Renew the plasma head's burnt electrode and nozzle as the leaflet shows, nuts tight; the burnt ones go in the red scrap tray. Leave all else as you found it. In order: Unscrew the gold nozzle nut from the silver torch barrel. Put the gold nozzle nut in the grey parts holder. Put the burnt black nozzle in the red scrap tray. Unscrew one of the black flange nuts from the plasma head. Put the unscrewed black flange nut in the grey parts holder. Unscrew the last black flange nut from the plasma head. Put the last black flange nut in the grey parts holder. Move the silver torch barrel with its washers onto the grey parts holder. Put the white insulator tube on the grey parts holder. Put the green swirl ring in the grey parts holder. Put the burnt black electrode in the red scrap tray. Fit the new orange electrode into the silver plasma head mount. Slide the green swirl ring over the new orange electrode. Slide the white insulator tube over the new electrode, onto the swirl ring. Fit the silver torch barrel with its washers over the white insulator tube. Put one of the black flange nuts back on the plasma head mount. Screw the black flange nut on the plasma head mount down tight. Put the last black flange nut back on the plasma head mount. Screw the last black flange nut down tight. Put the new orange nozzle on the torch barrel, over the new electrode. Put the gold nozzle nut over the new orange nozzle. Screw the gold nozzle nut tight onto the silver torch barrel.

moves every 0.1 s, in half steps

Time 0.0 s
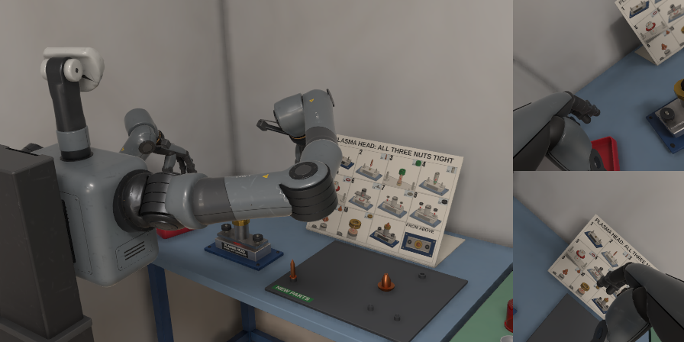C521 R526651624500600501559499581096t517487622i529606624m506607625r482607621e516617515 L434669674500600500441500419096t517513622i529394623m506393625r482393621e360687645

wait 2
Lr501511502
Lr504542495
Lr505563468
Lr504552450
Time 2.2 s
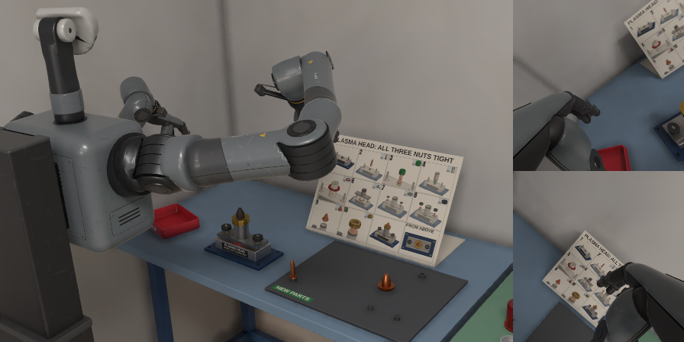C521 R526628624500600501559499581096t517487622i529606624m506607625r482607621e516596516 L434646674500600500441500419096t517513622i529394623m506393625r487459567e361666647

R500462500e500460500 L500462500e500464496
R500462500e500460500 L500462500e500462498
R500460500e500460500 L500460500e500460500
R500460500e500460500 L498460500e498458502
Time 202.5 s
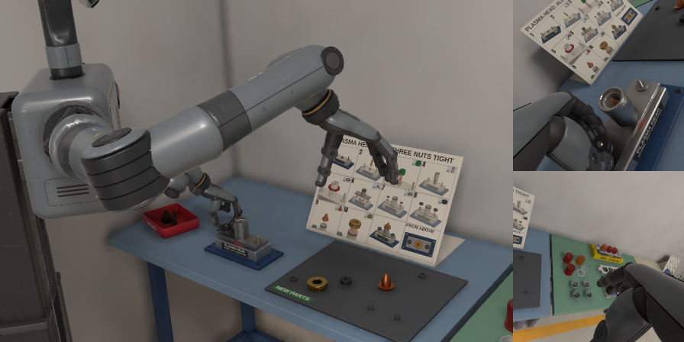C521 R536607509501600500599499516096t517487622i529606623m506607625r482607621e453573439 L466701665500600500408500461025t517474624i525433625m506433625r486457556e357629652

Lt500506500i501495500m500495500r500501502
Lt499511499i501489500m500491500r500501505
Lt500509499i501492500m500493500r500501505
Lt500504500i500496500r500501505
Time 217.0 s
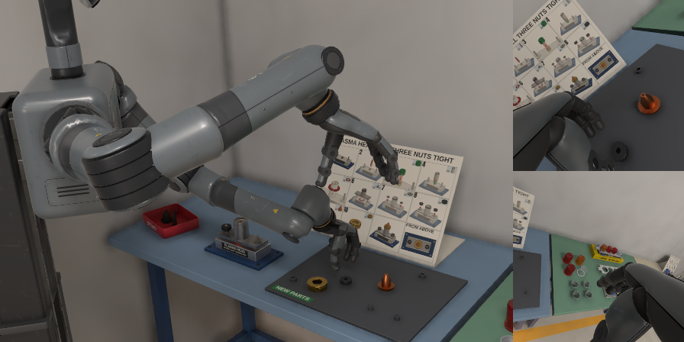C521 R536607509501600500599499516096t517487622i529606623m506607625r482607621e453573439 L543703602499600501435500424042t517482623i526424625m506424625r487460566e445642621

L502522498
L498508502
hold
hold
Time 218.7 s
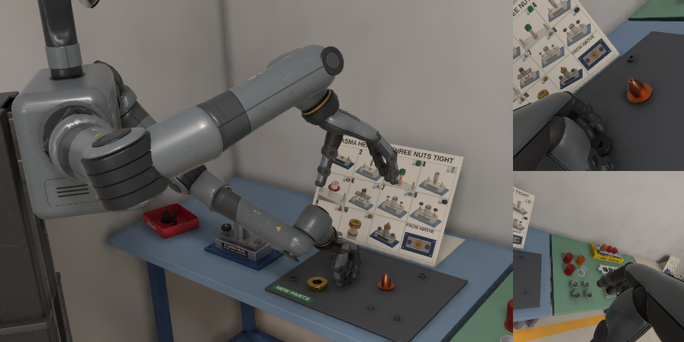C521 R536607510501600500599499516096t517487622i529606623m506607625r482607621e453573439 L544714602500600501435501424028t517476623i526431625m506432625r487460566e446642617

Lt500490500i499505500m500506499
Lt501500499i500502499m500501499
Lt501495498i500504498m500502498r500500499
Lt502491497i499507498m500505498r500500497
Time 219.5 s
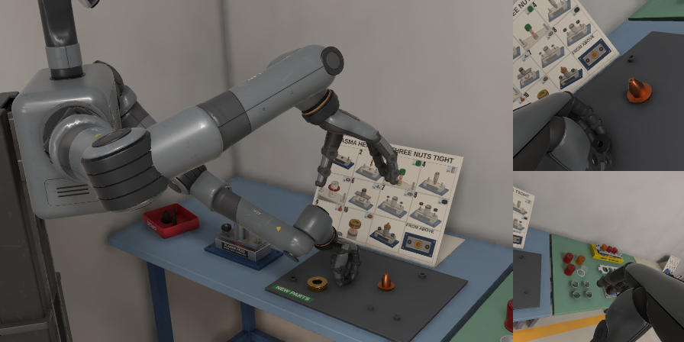C521 R536607509501600500599499516096t517487622i529606623m506607625r482607621e453573439 L544714602500600501435501424021t516473623i525434625m506437624r487460562e446642617

Lr500500497
L500498500
L500484500r500499497
L496468501
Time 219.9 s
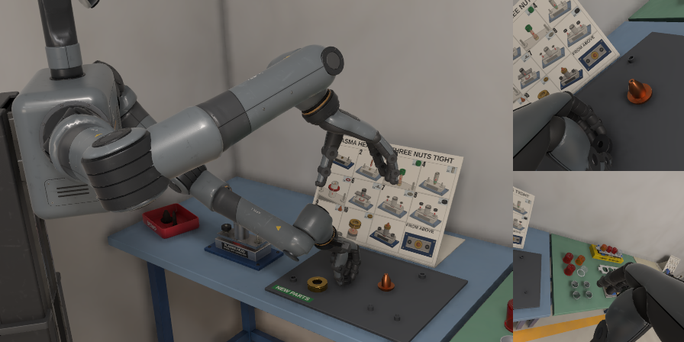C521 R536607509501600500599499516096t517487622i529606623m506607625r482607621e453573439 L544712602501600501435501424021t516473623i525434625m506437624r487459559e446642618

L484452512
L469442524t502487497m500505499r500499498
L451444540
L435454552e439518567
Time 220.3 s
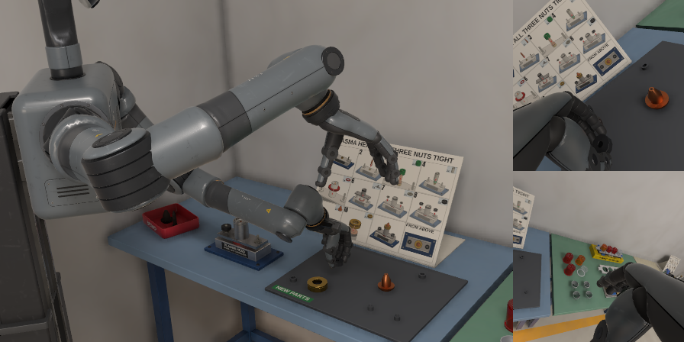C521 R536607509501600501599499516096t517487622i529606623m506607625r482607621e453573439 L537701606501600501435501424021t516473623i525434625m506437625r487458557e439645627

L426464559e431516570
L424472559e428512561
L424478559e424506557
L424482561
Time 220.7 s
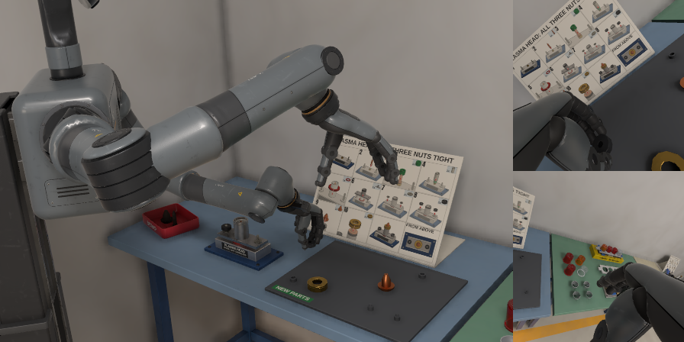C521 R536607510501600500599499516096t517487622i529606623m506607625r482607621e453573439 L521694619501600501435501424021t516473623i525434625m506437625r486458556e423648641

L422486561
L422488561
L422492563
L424498561
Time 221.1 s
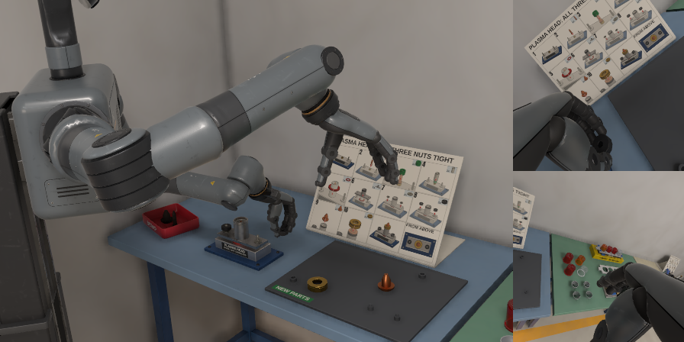C521 R536607510501600501599499516096t517487622i529606623m506607625r482607621e453573439 L504691633501600501435501424021t516473623i525434625m506437625r486458556e404646651

L426504557e418470540
L431508554
L453514536
L475520519
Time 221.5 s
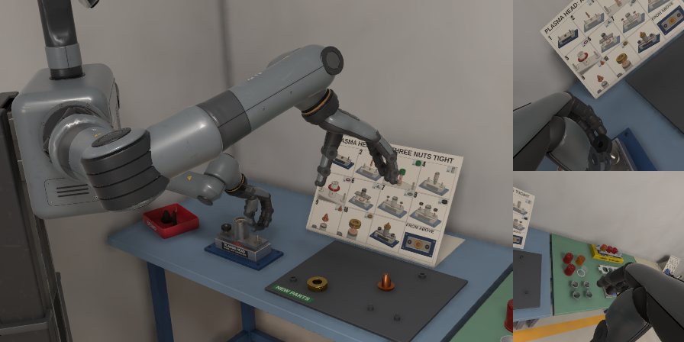C521 R536607510501600500599499516096t517487622i529606623m506607625r482607621e453573439 L490693644501600501435501424021t516473623i525434625m506437625r486458556e389640658

L493514507
hold
L500500500
hold
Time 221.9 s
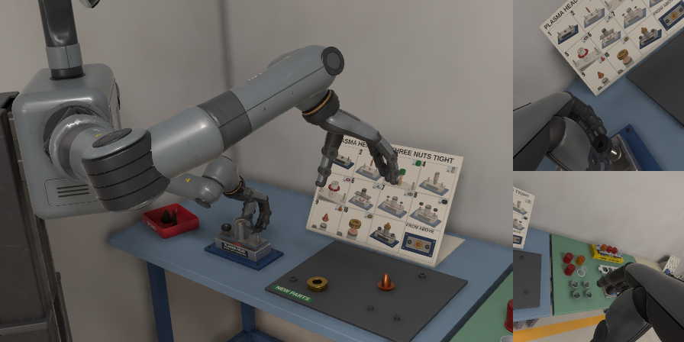C521 R536607509501600500599499516096t517487622i529606623m506607625r482607621e453573439 L489695645501600501435501424021t516473623i525434625m506437625r486458556e387640658

hold
hold
L500508500
L502514500502498500500
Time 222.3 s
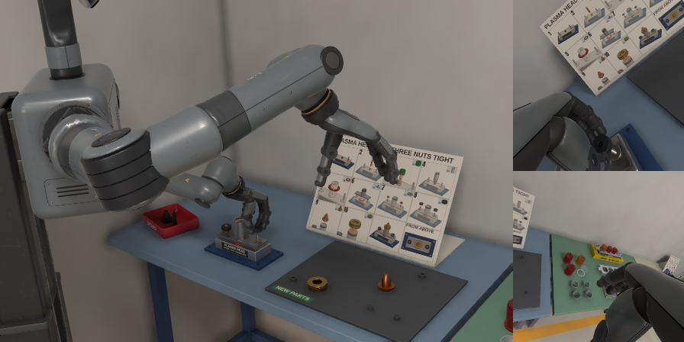C521 R536607510501600500599499516096t517487622i529606623m506607625r482607621e453573439 L489695645501600501435501424021t516473623i525434625m506437625r486458556e387640658

L502516500
L500514500
L498510500
hold
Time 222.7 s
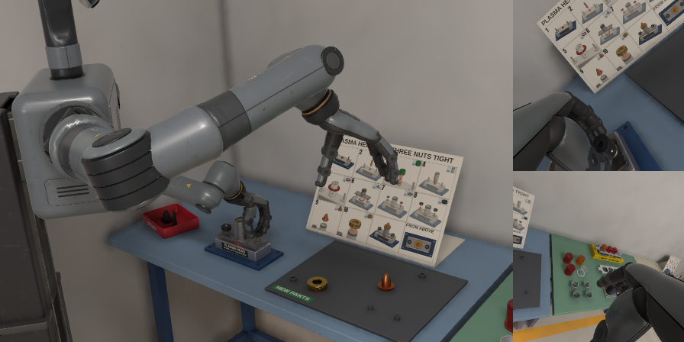C521 R536607509501600500599499516096t517487622i529606623m506607625r482607621e453573439 L489698645500600502435502424021t516473623i525434625m506437625r486458556e388641657

Lt503487497m500505498r500499500
hold
hold
L500508500
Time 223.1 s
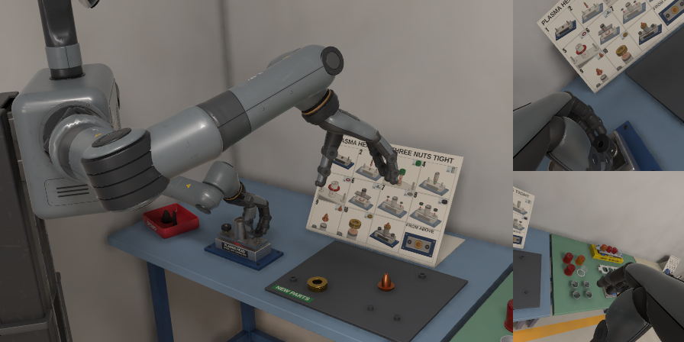C521 R536607509501600500599499516096t517487622i529606623m506607625r482607621e453573439 L489698645501600502436502424021t517473623i525434625m506437625r486457556e388641657

L500516500500502500500
L500512500498514500500
L500504500498530500500
L500502498498550502500e488454547
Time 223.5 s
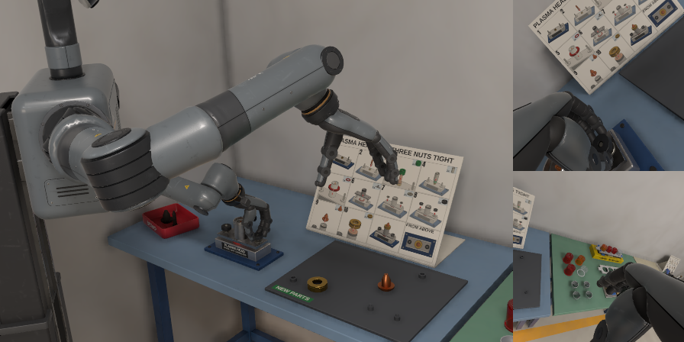C521 R536607509501600500599499516096t517487622i529606623m506607625r482607621e453573439 L489700645501600501427502431021t517473623i525434625m506437625r486457556e386639659

L500502498498562502500
L498502500500554500500
L498502500500538500500
L498502500500520500500
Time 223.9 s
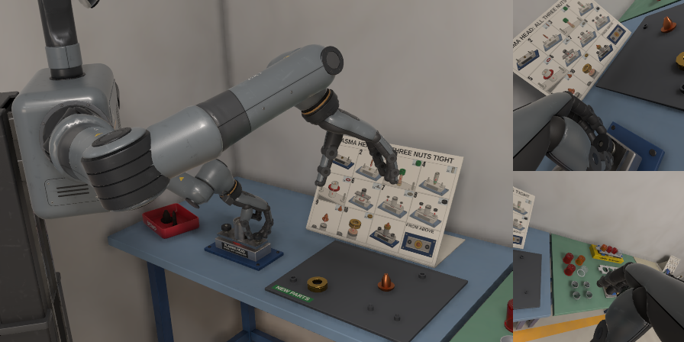C521 R536607510501600500599499516096t517487622i529606623m506607625r482607621e453573439 L489700645500600501407501464021t518473623i525434625m506437625r486457556e385628669

hold
Lt500488497
hold
Lt500491498i500506499m500503499
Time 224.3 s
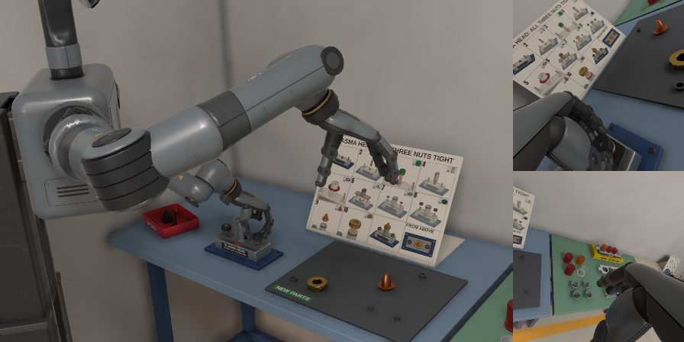C521 R536607509501600500599499516096t517487622i529606623m506607625r482607621e453573439 L489700645501600501406501467021t517473623i525434625m506437625r486457556e385627669

Lt500497500i500502500m500501500
Lt501501500i500499500m500499500
Lt501501500i500499500m500499500
Lt500502500i500498500m500498500
Lt500503500i500498500m500498500
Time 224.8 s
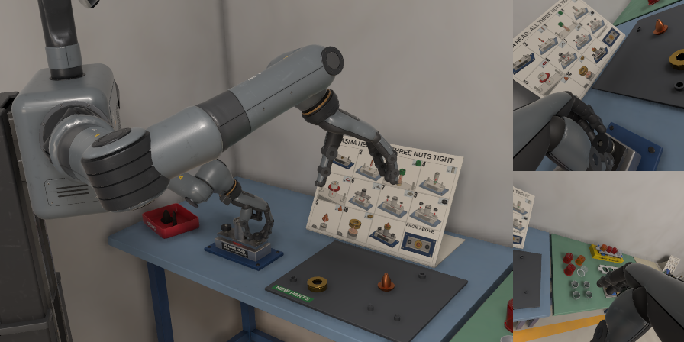C521 R536607510501600500599499516096t517487622i529606623m506607625r482607621e453573439 L489700645501600501406501467026t518475623i525431625m506435625r486457556e384627669

L500500498t500506500i501495500m500493500r500501502
Lt500508500i501492499m500487499r500501505
Lt499505500i501494499r500501505
Lm500495500r500501505
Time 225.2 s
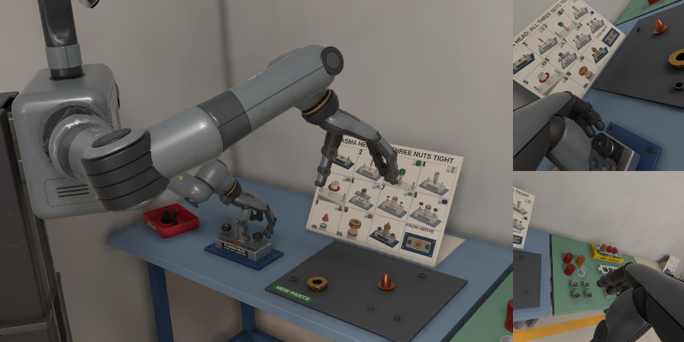C521 R536607509501600500599499516096t517487622i529606623m506607625r482607621e453573439 L489700645501600501406501466042t517482624i526424624m506423624r487458561e385628669

Lr500501505
Lr500501504
Lm500501500r500501503
hold
hold
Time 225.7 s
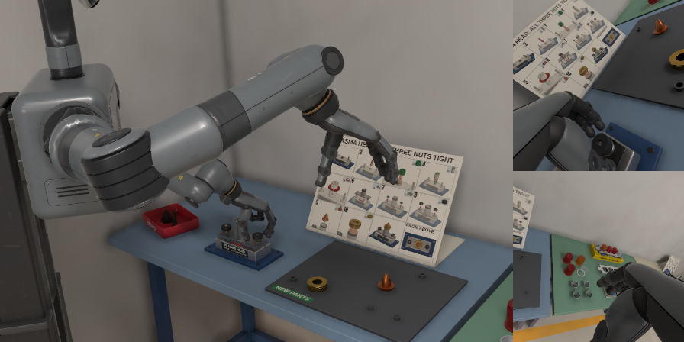C521 R536607510501600500599499516096t517487622i529606623m506607625r482607621e453573439 L489700645501600501406501466042t517482624i526424624m506424625r487460566e385628669

L504496513500488500500r500500501
L511494524500476500500
L517496528500474500500
L518500531500474500500e517514492
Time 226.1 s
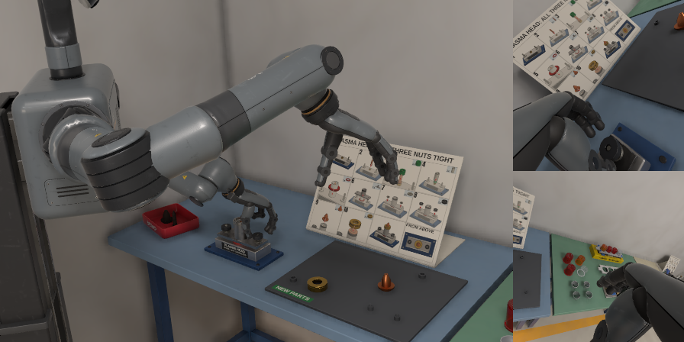C521 R536607509501600500599499516096t517487622i529606623m506607625r482607621e453573439 L491700649500600501411501454044t516485624i526424624m506424625r487460567e386630667

L521500527500472500500
L524500519500472500500
L527498507500472500500t503494500
L527498495500472498500t505493500
